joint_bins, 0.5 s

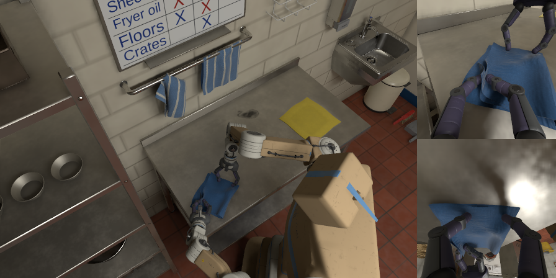R joints 110 -16 135 100 67 5 24, 402 -253 899, 5 34 -94, -98 20 2, 56, tips 0 -36 146, 0 36 147. L joints 62 -4 -70 38 -40 19 124, 492 -129 903, 11 -89 -43, -99 -12 0, 0, tips 0 6 147, 0 -9 149. Torso joints 525. Camera 298 440 2299, 14 -55 -83, -98 -20 -3

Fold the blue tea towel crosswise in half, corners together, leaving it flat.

128 128 128 128 128 128 128 111 128 128 128 128 128 128 151 95 49 48 171 213 174 0 128 128 128 128 128 128 128
